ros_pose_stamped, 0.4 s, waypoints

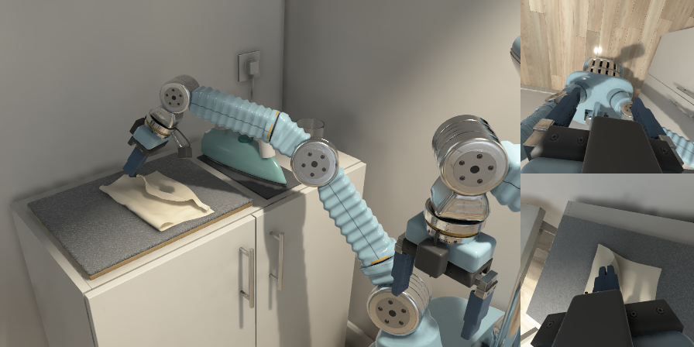R 364 -759 882, 40 -41 -82, -85 -50 -17, 2. L 312 -20 957, 0 0 -100, 0 -100 0, 94. Camera 816 200 1428, -58 -66 -48, -75 66 0
right_pose: {position: {x: 0.3635, y: -0.7594, z: 0.8824}, orientation: {x: 0.816, y: -0.495, z: 0.290, w: 0.073}}
right_gripper: {position: 0.0022}
left_pose: {position: {x: 0.3119, y: -0.0196, z: 0.9568}, orientation: {x: -1.000, y: 0.000, z: 0.001, w: 0.001}}
left_gripper: {position: 0.0940}

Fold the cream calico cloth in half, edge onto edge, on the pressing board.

right_pose: {position: {x: 0.3364, y: -0.7734, z: 0.8609}, orientation: {x: 0.784, y: -0.547, z: 0.287, w: 0.055}}
right_gripper: {position: 0.0056}
left_pose: {position: {x: 0.3121, y: -0.0198, z: 0.9566}, orientation: {x: -1.000, y: 0.000, z: 0.001, w: 0.000}}
